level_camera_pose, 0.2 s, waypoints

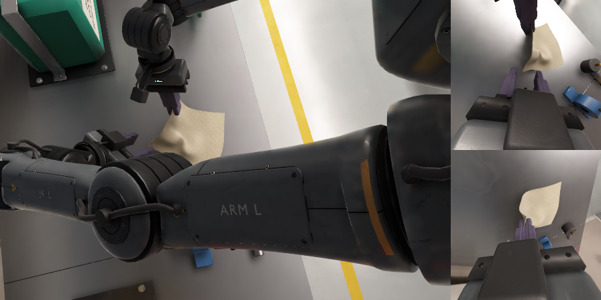R -100 796 329, 14 94 -32, 98 -17 -9, 2. L -169 784 235, 45 79 42, 74 -7 -66, 39. Base. Camera 875, 2 96 28, 100 -2 0
R475699332514594468598483491002 L458696309545579542574493434039 B500500500

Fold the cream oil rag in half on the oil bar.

R475699332514594468598482491004 L458697309547578541571494430039
